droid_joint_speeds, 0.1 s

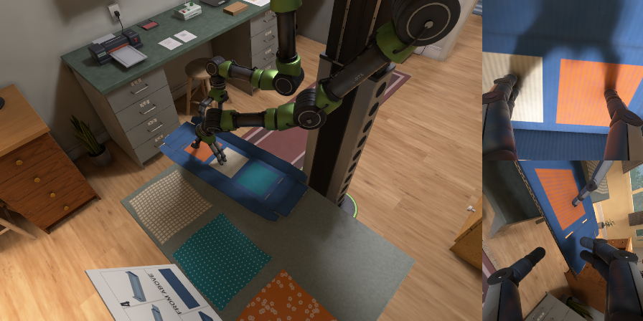R joints 71 -14 106 14 -103 -67, 296 -440 49, 75 16 -64, 66 -21 72, 52, tips 0 -35 145, 12 34 147, -12 34 147. L joints -54 29 52 23 -46 142, 413 -288 15, 1 0 -100, 16 -99 0, 126, tips 0 75 145, 12 -76 146, -12 -76 146. Torso joints 718. Base. Camera 823 463 950, -39 -51 -77, -74 67 -7

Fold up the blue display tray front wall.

[-0.09, 0.00, 0.01, 0.02, 0.01, 0.09, 0.58, 0.000, 0.000, 0.000, 0.000, 0.000, 0.000, 0.000, 0.000, 0.000, 0.00, 0.00, 0.00, 0.00, 0.00, 0.00, 0.06, 0.000, 0.000, 0.000, 0.000, 0.000, 0.000, 0.000, 0.000, 0.000, -0.001, 0.000, 0.000, 0.00]
